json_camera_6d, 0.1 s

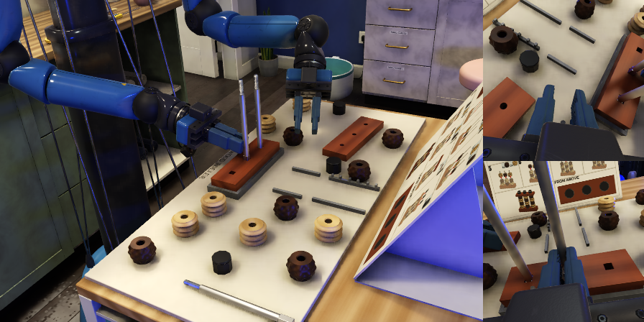R -4 -36 1031, 86 37 -36, -51 47 -73, 9. L 134 -71 1075, -9 95 -30, -99 -6 13, 24. Base. Camera 559, -7 -86 -50
{"right": {"position": [-0.004, -0.036, 1.031], "rotation": [0.104, -0.802, -0.588, -0.505, 0.467, -0.726], "gripper": 0.009}, "left": {"position": [0.134, -0.071, 1.075], "rotation": [-0.110, -0.310, -0.944, -0.990, -0.055, 0.133], "gripper": 0.024}, "base": [0.000, 0.000, 0.000]}

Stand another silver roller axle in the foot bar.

{"right": {"position": [-0.004, -0.032, 1.033], "rotation": [0.104, -0.803, -0.586, -0.508, 0.464, -0.726], "gripper": 0.000}, "left": {"position": [0.134, -0.071, 1.075], "rotation": [-0.109, -0.310, -0.944, -0.990, -0.055, 0.133], "gripper": 0.024}, "base": [0.000, 0.000, 0.000]}
